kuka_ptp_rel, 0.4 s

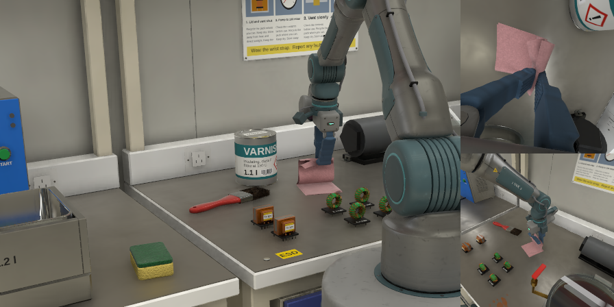R joints -26 34 93 0 44 91, 587 269 59, 13 6 -99, 90 42 14, 4. Torso joints 66. Camera -1033 0 490, 93 29 -24, 29 -95 -4

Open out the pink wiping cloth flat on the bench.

PTP_REL {A1 0.07, A2 8.00, A3 -13.63, A4 0.03, A5 8.91, A6 -0.08}
GRIP(0.0)
